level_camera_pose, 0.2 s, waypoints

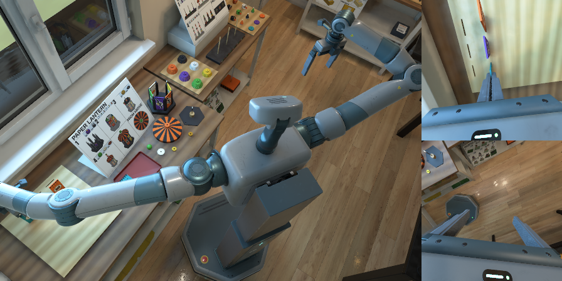R 581 1014 982, 0 100 0, 91 0 42, 128. L -680 1380 385, 0 100 0, 83 0 -56, 3. Base. Camera 1490, 8 87 49, 100 -9 0
R645753496500600500591500542128 L330845346500600500583500444003 B500500500

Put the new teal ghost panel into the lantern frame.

L330845346500600500583500444000
